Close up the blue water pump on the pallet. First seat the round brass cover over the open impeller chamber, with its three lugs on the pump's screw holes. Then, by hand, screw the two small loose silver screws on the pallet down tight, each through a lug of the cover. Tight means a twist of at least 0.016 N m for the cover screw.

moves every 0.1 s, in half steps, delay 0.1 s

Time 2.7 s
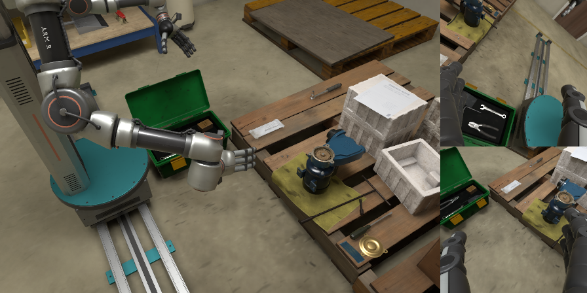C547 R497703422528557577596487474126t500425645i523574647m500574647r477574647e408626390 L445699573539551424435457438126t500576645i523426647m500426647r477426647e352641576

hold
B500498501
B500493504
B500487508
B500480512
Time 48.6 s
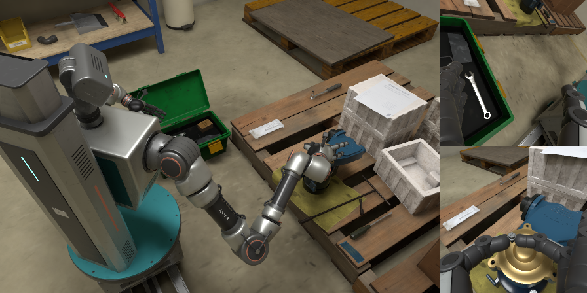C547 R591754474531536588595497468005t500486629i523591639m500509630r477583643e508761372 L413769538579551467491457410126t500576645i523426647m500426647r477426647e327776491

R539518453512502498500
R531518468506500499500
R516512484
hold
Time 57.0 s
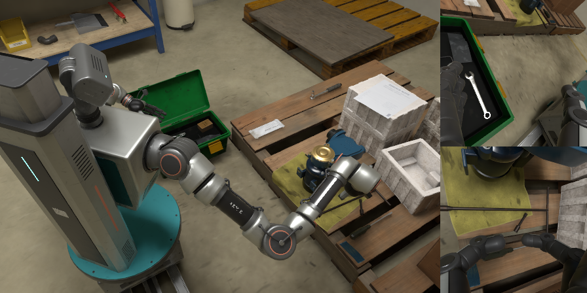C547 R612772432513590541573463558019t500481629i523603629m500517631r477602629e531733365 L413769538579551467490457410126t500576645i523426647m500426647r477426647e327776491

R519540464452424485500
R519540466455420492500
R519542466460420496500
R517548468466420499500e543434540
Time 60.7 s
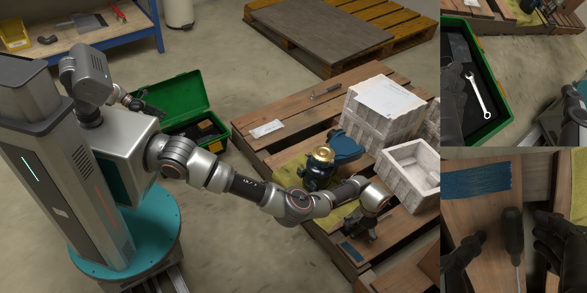C547 R621812413500600500452500588060t500455645i523533647m500533647r477535647e543727388 L413769538579551467490457410126t500576645i523426647m500426647r477426647e327776491

Rt500505500i500494500m500495500r500495500
Rt500505500i500494500m500495500r500495500
Rt500505500i500494500m500494500r500494500
Rt500505500i500494500m500494500r500494500
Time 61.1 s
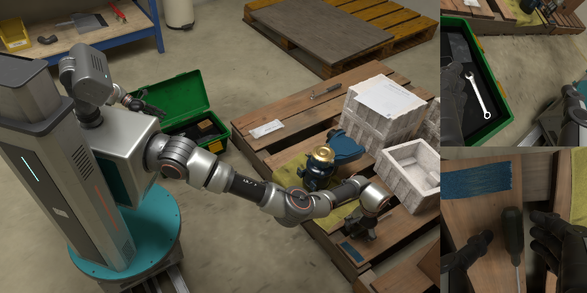C547 R621812413500600500452500588048t500463645i523529647m500529647r477529647e543727388 L413769538579551467490457410126t500576645i523426647m500426647r477426647e327776491

Rt500505500i500494500m500494500r500494500
Rt500505500i500494500m500494500r500494500
Rt500505500i500494500m500494500r500494500
Rt500506500i500494500m500494500r500494500
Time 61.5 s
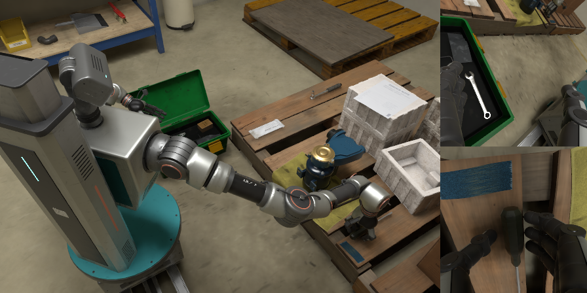C547 R621812413500600500452500588034t500469645i523521647m500521647r477521647e543727388 L413769538579551467490457410126t500576645i523426647m500426647r477426647e327776491

Rt500506500i500494500m500494500r500494500
Rt500506500i500494500m500494500r500494500
Rt500503500i500494500m500494500r500494500
Rt500505499i500497499m500497499r500497499
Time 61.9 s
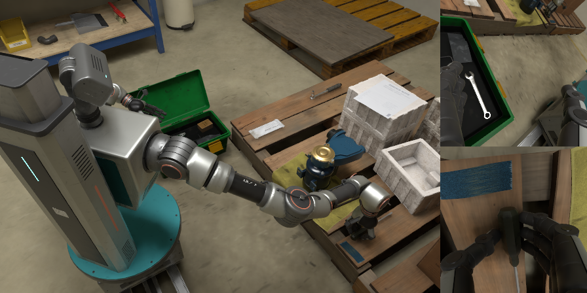C547 R621812413500600500452500588024t500474646i523515648m500515647r477516647e543727388 L413769538579551467490457410126t500576645i523426647m500426647r477426647e327776491

Rt500514495i500494497m500494497r500494497
Rt500523491i500490495m500490495r500490495
Rt500524490i500489495m500489495r500489495
Ri500488495m500488495r500488495
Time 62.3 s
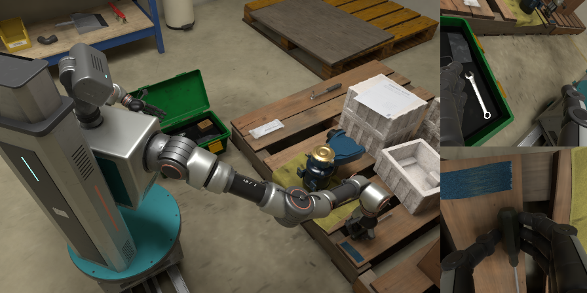C547 R621812413500600500452500588022t500475645i523514647m500514647r477515647e543727388 L413769538579551467490457410126t500576645i523426647m500426647r477426647e327776491

Rt500523491
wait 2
R500494500
R500486500
R500478500
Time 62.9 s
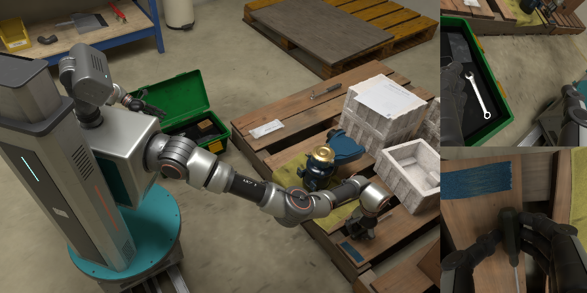C547 R621812413500600500452500588021t500476645i523514647m500514647r477515647e543727387 L413769538579551467491457410126t500576645i523426647m500426647r477426647e327776491

R500474500
R500468500
R500464500
R500478500
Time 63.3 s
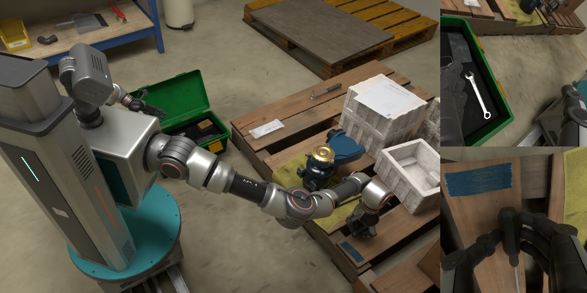C547 R621806413500600500452500588021t500476645i523514647m500514647r477515647e544723384 L413769538579551467490457410126t500576645i523426647m500426647r477426647e327776491

R500492500
hold
hold
R502520500
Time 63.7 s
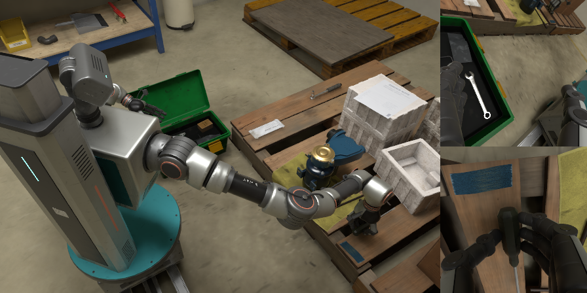C547 R621803413500600500452500588021t500476645i523514647m500514647r477515647e544720382 L413769538579551467490457410126t500576645i523426647m500426647r477426647e327776491

R500540500
R500540500
R500524500
R500514500
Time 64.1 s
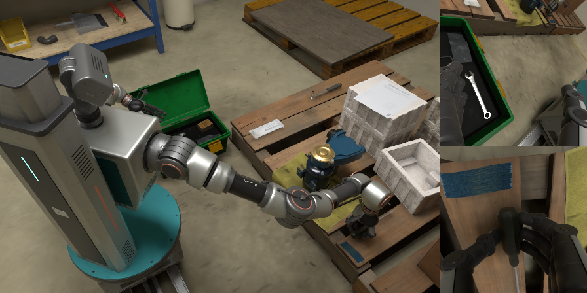C547 R621810413500600500452500588021t500476645i523514647m500514647r477515647e543726387 L413769538579551467491457410126t500576645i523426647m500426647r477426647e327776491

R500512500
hold
hold
hold
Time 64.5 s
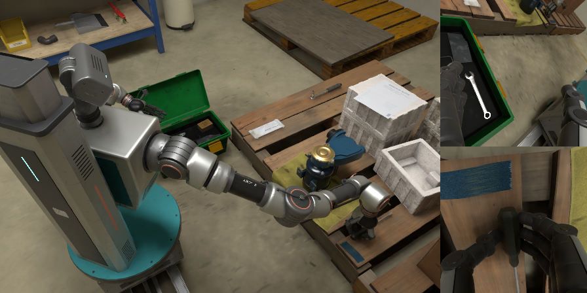C547 R621812413500600500452500588021t500476645i523514647m500514647r477515647e543727388 L413769538579551467490457410126t500576645i523426647m500426647r477426647e327776491

R500500500t500512496i500494498m500494498r500494498
Rt500501500i500499500m500499500r500499500
Rt500499500i500501500m500501500r500501500
Rt500499500i500502500m500502500r500502500
Rt500499500i500502500m500502500r500502500
Rt500498500i500503500m500503500r500503500
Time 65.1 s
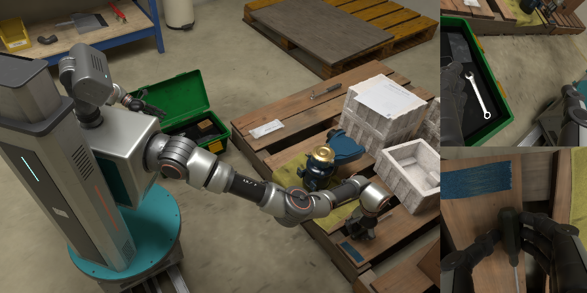C547 R621812413500600500452500588026t500473645i523516647m500516647r477517647e543727388 L413769538579551467490457410126t500576645i523426647m500426647r477426647e327776491

Rt500495500i500508500m500508500r500508500
Rt500496500i500508500
Rt500499500
Rt500502500
